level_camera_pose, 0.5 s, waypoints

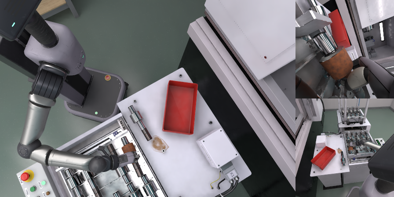R -65 1060 -57, 37 91 -19, 88 -27 39, 4, tips 13 29 103, 20 46 105, 6 45 103, -9 37 48. Camera 1120, 0 98 22, 100 0 0
R484765236537591481588473539004t500500500i500500500m500500500r500500500

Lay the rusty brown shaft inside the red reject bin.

R496744248537591482588472539000t505534482i495481491m498489493r500499500
